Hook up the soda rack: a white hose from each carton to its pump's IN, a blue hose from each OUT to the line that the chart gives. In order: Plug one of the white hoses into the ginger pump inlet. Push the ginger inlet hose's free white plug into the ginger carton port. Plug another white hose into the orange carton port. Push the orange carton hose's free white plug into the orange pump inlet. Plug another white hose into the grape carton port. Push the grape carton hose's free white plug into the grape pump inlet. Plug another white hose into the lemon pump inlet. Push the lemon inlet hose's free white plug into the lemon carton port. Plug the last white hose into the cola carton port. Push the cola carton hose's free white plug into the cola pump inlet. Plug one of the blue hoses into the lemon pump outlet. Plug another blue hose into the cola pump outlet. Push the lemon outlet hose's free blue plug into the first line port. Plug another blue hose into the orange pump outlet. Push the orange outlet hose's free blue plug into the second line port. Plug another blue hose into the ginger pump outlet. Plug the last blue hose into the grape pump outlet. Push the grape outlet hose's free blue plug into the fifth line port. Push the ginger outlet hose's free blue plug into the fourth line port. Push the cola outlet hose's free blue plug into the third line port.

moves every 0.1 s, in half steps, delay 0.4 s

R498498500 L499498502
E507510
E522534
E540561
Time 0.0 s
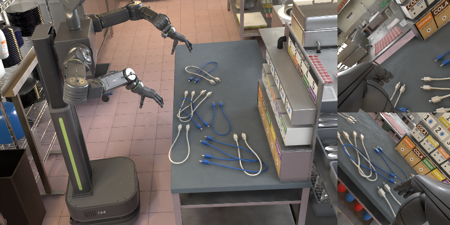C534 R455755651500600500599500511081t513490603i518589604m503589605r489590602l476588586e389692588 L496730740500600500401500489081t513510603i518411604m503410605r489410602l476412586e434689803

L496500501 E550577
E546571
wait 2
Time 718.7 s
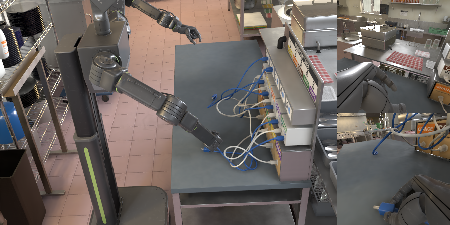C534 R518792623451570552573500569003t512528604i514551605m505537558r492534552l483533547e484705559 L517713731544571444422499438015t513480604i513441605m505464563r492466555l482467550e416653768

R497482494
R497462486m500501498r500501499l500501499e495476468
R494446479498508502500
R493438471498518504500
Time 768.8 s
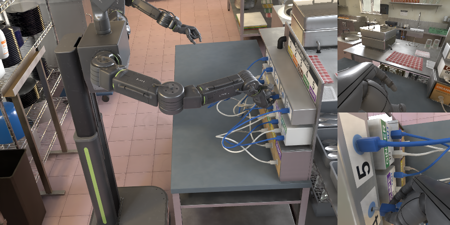C534 R587719592574520564488598482003t510529604i513552606m505538552r491536547l482535542e485685549 L517713731544571444422499438015t513480604i513441605m505464563r492466555l482467550e416652768

hold
hold
hold
hold
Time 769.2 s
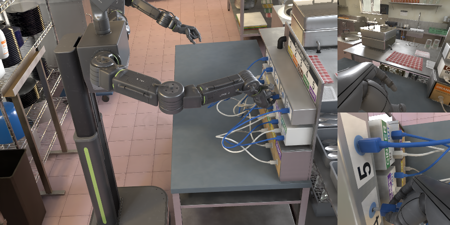C534 R588719592574520564488598482003t510529604i513552606m505538552r491536547l482535542e485685550 L517712730544571444422499438015t513480604i513441605m505464563r492466555l482467550e417653768

hold
hold
R498496498
hold
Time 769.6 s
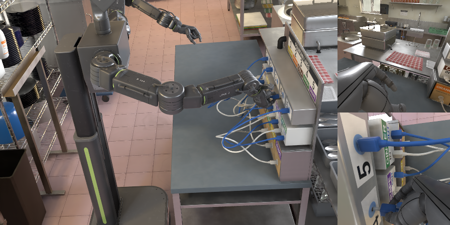C534 R588719592574520564488598482003t510529604i513552606m505538552r491536547l482535542e485685550 L517713731544571444422499438015t513480604i513441605m505464563r492466555l482467550e417653768

R498494498
hold
R496494500
hold
hold
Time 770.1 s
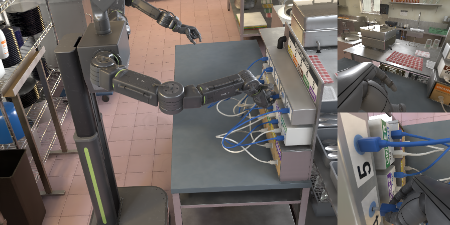C534 R588718592574520564488598483003t510529604i513552606m505538552r491536547l482535542e485685550 L517713731544571444422499438015t513480604i513441605m505464563r492466555l482467550e417653768

R498496498
R500498498
R500498500
R502498500
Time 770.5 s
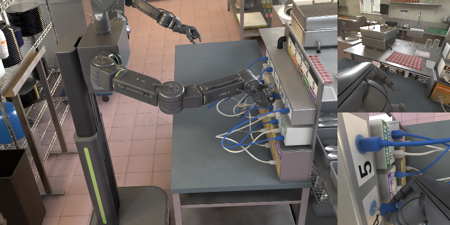C534 R588718592574520564488598483003t511529604i513552606m505538552r491536547l482535542e485685549 L517713731544571444422499438015t513480604i513441605m505464563r492466555l482467550e416652768

R502500500
R504500498
hold
R498498498
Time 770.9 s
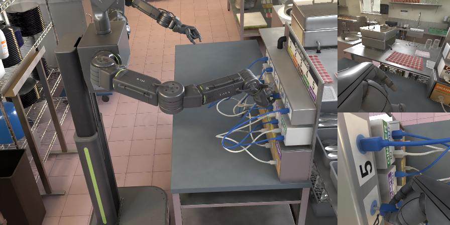C534 R588718592574520564488598482003t511529604i513552606m505538552r491536547l482535542e485685550 L517713731544571444422499438015t513480604i513441605m505464563r492466555l482467550e416652768

R496498500
hold
hold
hold
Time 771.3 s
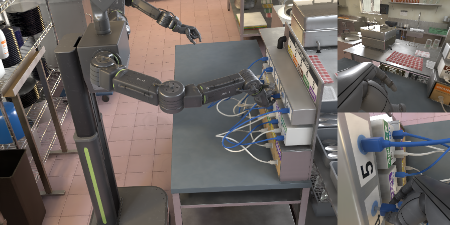C534 R588718592574520564488598482003t511529604i513552606m505538552r491536547l482535542e485685551 L517712731544571444422499438015t513480604i513441605m505464563r492466555l482467550e417652768

hold
R498498500
R500498500
R502498498
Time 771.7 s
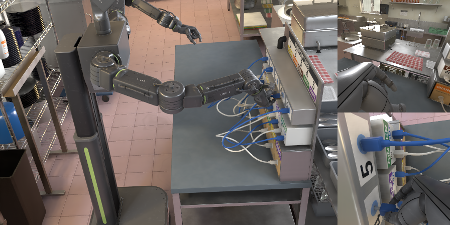C534 R588718592574520564488598483003t511529604i513552606m505538552r491536547l482535542e485685550 L517713730544571444422499438015t513480604i513441605m505464563r492466555l482467550e417653768

R504498496
R506498495
hold
hold
hold
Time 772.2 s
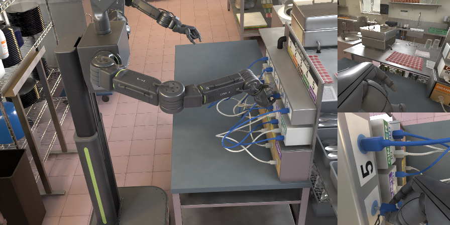C534 R588718592574520564488598482003t511529604i513552606m505538552r491536547l482535542e485685550 L517713731544571444422499438015t513480604i513441605m505464563r492466555l482467550e416652768

hold
R504498500
R506496499
R508496499
R510496499t508526488
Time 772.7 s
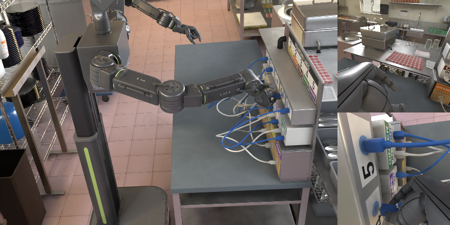C534 R589718592574520564488598482003t510529604i513552606m505538552r491536547l482535542e486685551 L517713730544571444422499438015t513480604i513441605m505464563r492466555l482467550e417653768

hold
hold
hold
hold
hold
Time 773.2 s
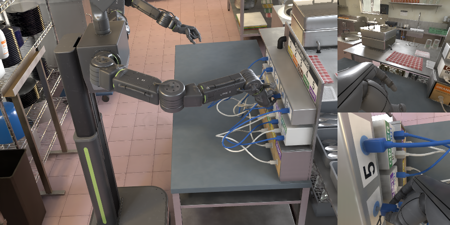C534 R589718591574521564488598482003t510529604i513552606m505538552r491536547l482535542e486685552 L517712730544571444422499438015t513480604i513441605m505464563r492466555l482467550e417653768

R508498501
R510498501
R512498503
R514498502
hold
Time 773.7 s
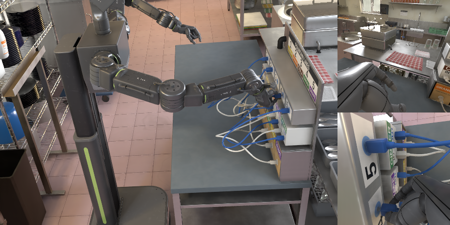C534 R590717591574520564488598482003t510529604i513552606m505538552r491536547l482535542e487685552 L517712730544571444422499438015t513480604i513441605m505464563r492466555l482467550e417653768

hold
hold
hold
R514498502t510525489
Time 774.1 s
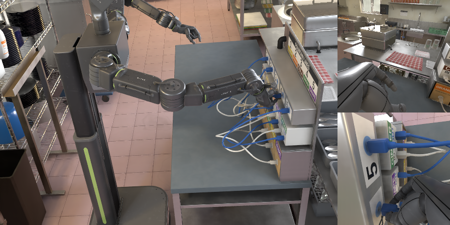C534 R590717591574521564488598482003t509530604i513552606m505538552r491536547l482535542e487685554 L517712730544571444422499438015t513480604i513441605m505464563r492466555l482467550e417653768

R516496502
R518496502
R516498502
R514498502
hold
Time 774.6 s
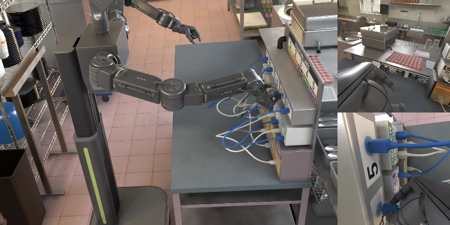C534 R590717591574521564488598482002t509530604i513553606m505538552r491536547l482535542e487685554 L517712730544571444422499438015t513480604i513441605m505464563r492466555l482467550e417653768

hold
hold
R502498502
R496498502
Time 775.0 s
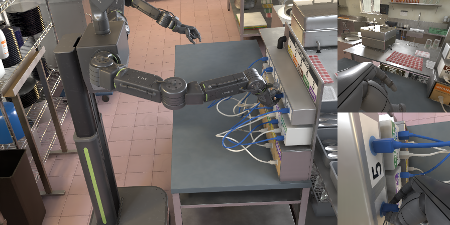C534 R592717591574521564488598482003t510530604i513552606m505538552r491536547l482535542e488684556 L517712730544571445422499438015t513480604i513441605m505464563r492466555l482467550e417653768

R490498503
R486498503
hold
hold
hold
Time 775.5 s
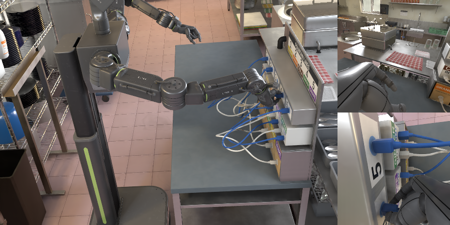C534 R592717591574520564488598482003t510530604i513552606m505538552r491536547l482535542e488685555 L517712730544571444422499438015t513480604i513441605m505464563r492466555l482467550e417653768

hold
hold
R494496501500500500500
hold
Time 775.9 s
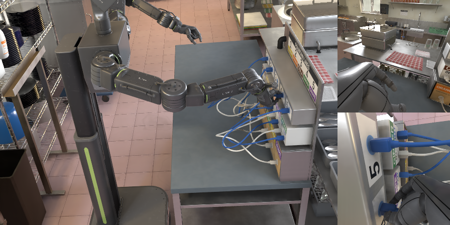C534 R591717591574520564488598482003t512529604i513552606m505538552r491536547l482535542e487685553 L518713730543571445422499438015t513480604i513441605m505464563r492466555l482467550e416652768

hold
hold
R494498499t504523491i504474488
Rt502510497i502488496
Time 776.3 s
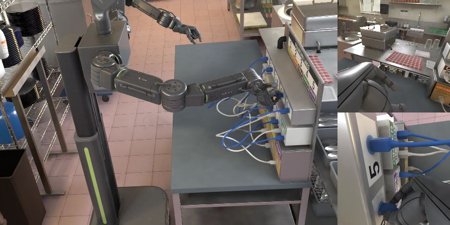C534 R591717592574520564489598482003t513529604i513552606m505538552r491536547l482535542e487685553 L518713730544571445422499438015t513480604i513441605m505464563r492466555l482467550e416652768

R494500499t500499500i499500500
Ri499501500
Rt500499500i499502500
R496500498t500498500
Rt500495499i500503499
Rt500494500i500505499m500499504r500500501l500499501
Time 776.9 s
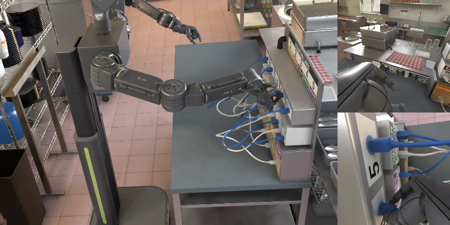C534 R591717591574520564489598482006t513527605i513554606m505538552r491536547l482535542e487685553 L517713731544571444422499438015t513480604i513441605m505464563r492466555l482467550e416652768

Ri500504500m500498506r500498505l500498504
Ri500501500m500499506r501497505l501497504
R496498498m500500505r500499505l501499505
R485498492m500501504r500500504
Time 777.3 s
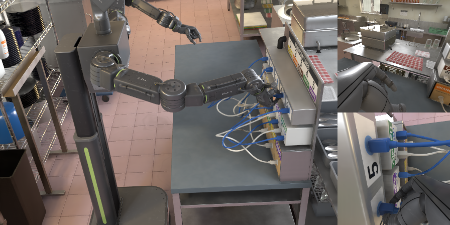C534 R591717591574520564489598482010t513524604i513556605m505538553r491536547l482535542e487685553 L517713731544571444422499438015t513480604i513441605m505464563r492466555l482467550e416652768

R468496483m500500502
R444496484498496498500m500500502l500500502
R424496488495490494500t500499500i500501500r500500501
R415498497493482491500r500500501
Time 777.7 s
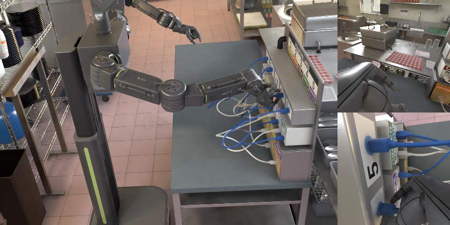C534 R590717591574520564488598482014t513520605i513559605m505536560r492534552l482533547e487685553 L517713731544571444422499438015t513480604i513441605m505464563r492466555l482467550e416652768

R416500505489476487500
R423502512486472483500t500499500
R431502513484468480500t500499500i500501500
R437504515482466478500t500499500
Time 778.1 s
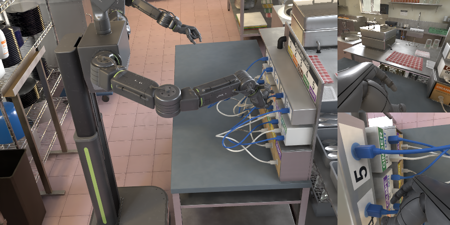C534 R582717589573520565490598480015t513520605i513559605m505536562r491534555l482533550e482685545 L517713731544571444422499438015t513480604i513441605m505464563r492466555l482467550e416652768

R439506515482464478500t500499500e466498467
R441506516482464478500t500499500i499501500
R443504516482466478500t500498500
R445502516482466480500i500501500
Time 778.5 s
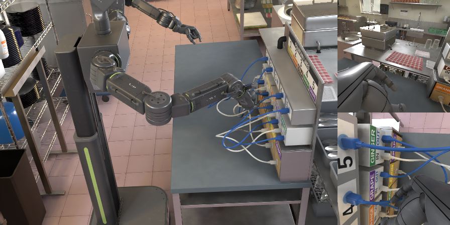C534 R570717591565519574503596472016t513519605i513560605m505536562r491534555l482533550e474686536 L517713730544571444422499438015t513480604i513441605m505464563r492466555l482467550e417653768

R444504518482466480500i500501500
R444502518482464480500t500499500i500501500
R442502518482464478500i500501500
R442504518482466478500t500499500i500501500
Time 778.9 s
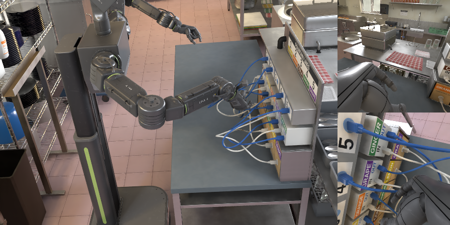C534 R561719594553520583520591465018t513518605i512561605m505536562r491534555l482533550e468686530 L517713730544571444422499438015t513480604i513441605m505464563r492466555l482467550e416653768

R444506518482466478500t500499500i500501500
R450508521482466478500t500498500i500501500
R454510525482466478500t500499500i500501500
R461514528482466478500t500498500i500502500
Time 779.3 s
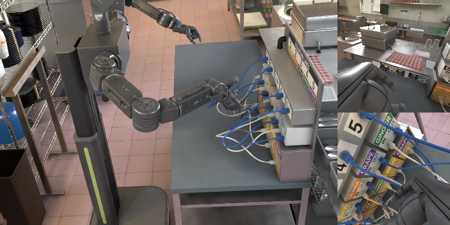C534 R552719597539524589538584461020t512517605i513562605m505536562r491534555l482533550e463686527 L517713730544571444422499438015t513480604i513441605m505464563r492466555l482467550e416653768

R467516532482466480500t500499500i500501500
R471520531482466480500t500498500i500502500
R473524531482466478500i500501500
R475524533482466478500t500498500i500502500
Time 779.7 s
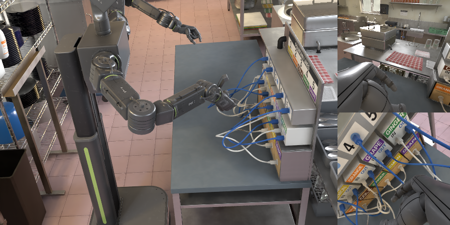C534 R544721601525530592555574461022t512515605i513563605m505536562r491534555l482533550e460686525 L517713730544571444422499438015t513480604i513441605m505464563r492466555l482467550e417653768

R476524535482466478500
R474524535482466478500i500502500e513502509
R471524533482466478500t501499500
R469522531482466478500t501498500
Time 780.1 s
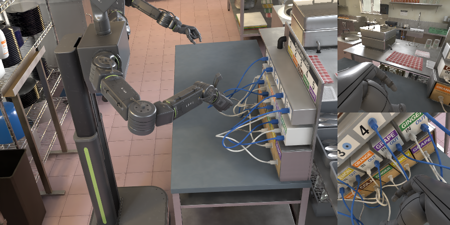C534 R539725606512537592570563465025t512513605i513565605m505536562r491534555l482533550e460688525 L517713730544571444422499438015t513480604i513441605m505464563r492466555l482467550e417653768

R471522529482466478500t500498500i500501500
R471522529482466480500t500498500i500502500
R471522531482466478500
R471524533482466478500t500498500
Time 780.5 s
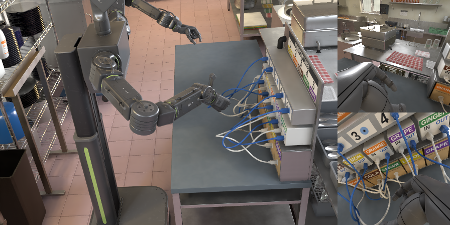C534 R534730612499547588584549475027t513512605i513567605m505536562r491534555l482533550e462689526 L517713730544571444422499438015t513480604i513441605m505464563r492466555l482467550e417653768

R470524535482466478500i500501500
R470524535482466478500i500501500
R469522533482466478500t500499500i500502500
R469522533482466480500t500498500
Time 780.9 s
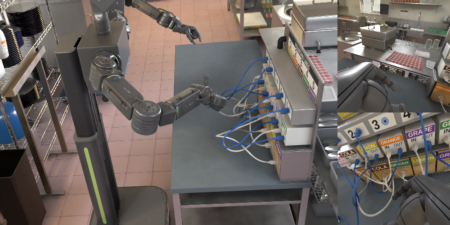C534 R530733616490555583591538486030t513510605i513569605m505536562r491534555l482533550e463689527 L517713730544571444422499438015t513480604i513441605m505464563r492466555l482467550e417653768

R469520533482466480500i500502500
R473520533482468480500
R475518531484472482500t500499500
R480516524486478485500
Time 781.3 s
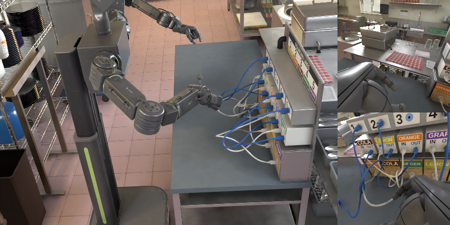C534 R525737622483565574597526500032t513509605i513570605m505536562r491534555l482533550e465691529 L517713730544571444422499438015t513480604i513441605m505464563r492466555l482467550e417653768

R484512518491482487500
R487506509
hold
hold
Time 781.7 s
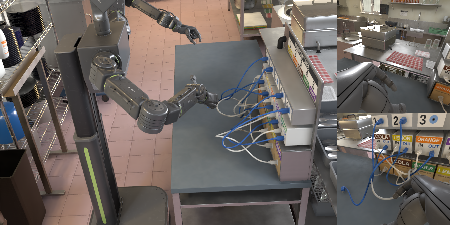C534 R521741626478574564598516515034t512507605i513572605m505536562r491534555l482533550e468692532 L517713731544571444422499438015t513480604i513441605m505464563r492466555l482467550e417653768

hold
hold
E499499
E496497
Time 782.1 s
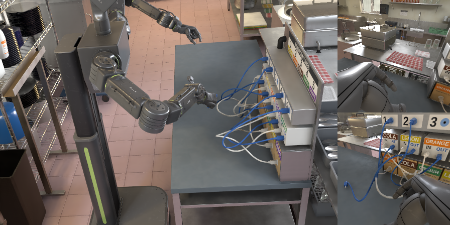C534 R520742628478577560597512520034t512507605i513572605m505536562r491534555l482533550e469693533 L517713731544571444422499438015t513480604i513441605m505464563r492466555l482467550e417653768

E495495
hold
hold
hold
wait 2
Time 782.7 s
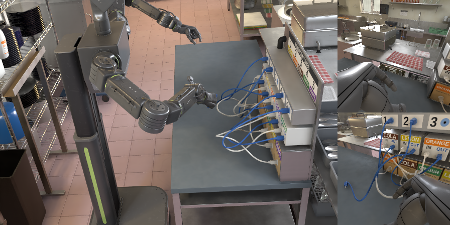C534 R520742628478577560597512520034t512507605i513572605m505536562r491534555l482533550e469693533 L517713731544571444422499438015t513480604i513441605m505464563r492466555l482467550e417653768

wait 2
B500501500
B500508500
B500519500
B500532500
B500542500
B500550500
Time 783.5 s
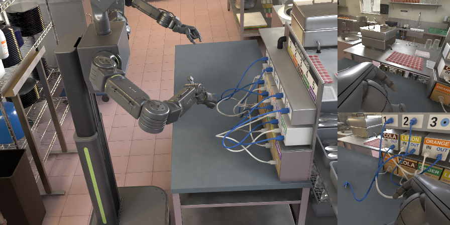C534 R520742628478577560597512520034t512507605i513572605m505536562r491534555l482533550e469693533 L517712731544571445422499438015t513480604i513441605m505464563r492466555l482467550e417653768

B499556500
B499559500
B500559500
B500556500
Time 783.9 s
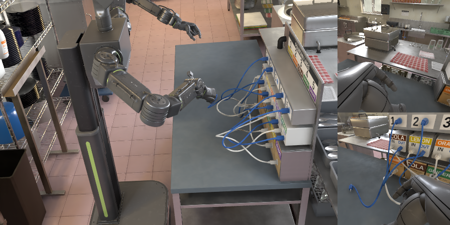C534 R520742642478577560597512520034t512507605i513572605m505536562r491534555l482533550e469693545 L518712745544571445422499438015t513480604i513441605m505464563r492466555l482467550e417653780

R500500498 B499550500
B499542500
B500533500
B500521500
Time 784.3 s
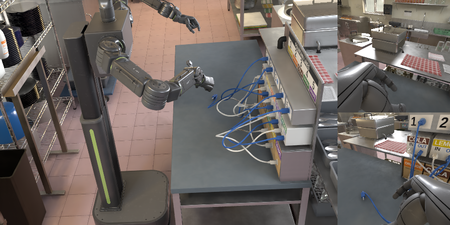C534 R520742668478577560597512520034t512507605i513572605m505536562r491534555l482533550e470693569 L518713770544571444422499438015t513480604i513441605m505464563r492466555l482467550e417653805

B500509500
hold
hold
hold
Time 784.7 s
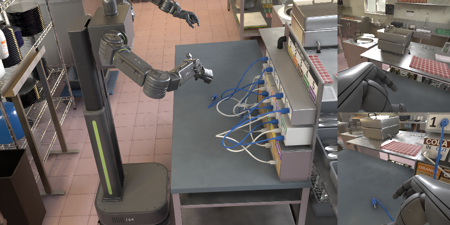C534 R521742685478577560597512520034t512507605i513572605m505536562r491534555l482533550e470693588 L518713787544571444422499438015t513480604i513441605m505464563r492466555l482467550e418653823

hold
hold
hold
hold
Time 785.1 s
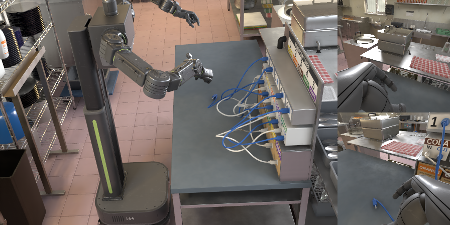C534 R521742684478577560597512520034t512507605i513572605m505536562r491534555l482533550e470693590 L519712787543571445422499438015t513480604i513441605m505464563r492466555l482467550e418653825

hold
hold
hold
hold
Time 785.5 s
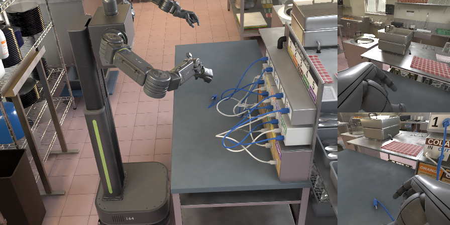C534 R521742685478577560597512520034t512507605i513572605m505536562r491534555l482533550e470693590 L519713788544571444422499438015t513480604i513441605m505464563r492466555l482467550e418653825

R510506513498496496500
R522514530495492495500
R541524551491484491500
R553534570488478487500
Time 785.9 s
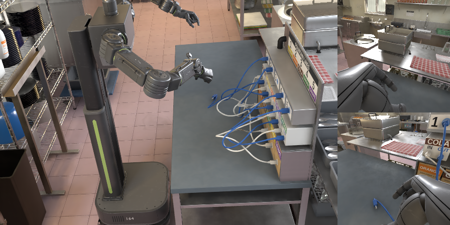C534 R521742685478577560597512520034t512507605i513572605m505536562r491534555l482533550e470693590 L519713788544571444422499438015t513480604i513441605m505464563r492466555l482467550e418653825

R561538583486476484500
R564538591484474482500
R562536593484474482500e568504612
R560536591484474482500
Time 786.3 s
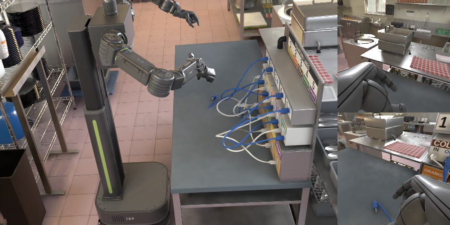C534 R525745690477579557596510525034t512507605i513572605m505536562r491534555l482533550e474694594 L518712787544571445422499438015t513480604i513441605m505464563r492466555l482467550e418653825

R555534588486476482500
R550532580486480484500
R540526565490484485500
R528520549493488489500
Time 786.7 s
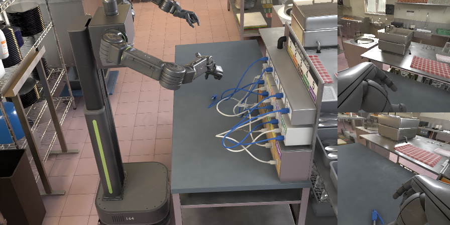C534 R535752704476585546592505539034t512507605i513572605m505536562r491534555l482533550e485696609 L519713788544571445422499438015t513480604i513441605m505464563r492466555l482467550e418653825

R516510530495492493500
hold
hold
hold
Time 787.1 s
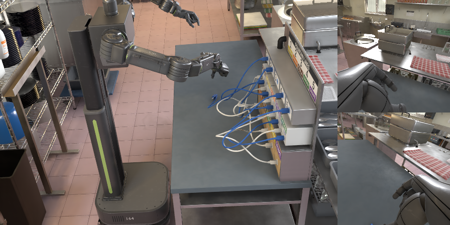C534 R543757716478590537587501549034t512507605i513572605m505536562r491534555l482533550e492697627 L519713788544571444422499438015t513480604i513441605m505464563r492466555l482467550e418653825

hold
R498500498 L498500498
R498508498e500506504 L498508498e502510502
R498522498e500520504 L498522498e502526502
R498540498e500538504 L498540498e504544501
